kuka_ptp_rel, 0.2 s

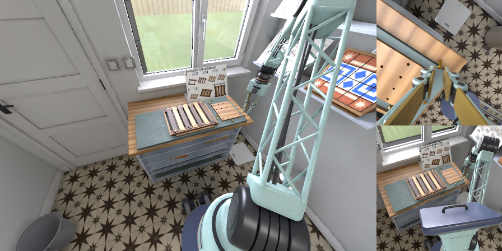R joints 41 48 92 5 47 19, 648 -513 79, -6 13 -99, -89 -45 0, 21. Torso joints 160. Camera 55 185 748, 64 -21 -74, -32 -95 0

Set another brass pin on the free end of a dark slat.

PTP_REL {A1 0.01, A2 0.33, A3 -0.27, A4 -0.14, A5 0.21, A6 0.41}
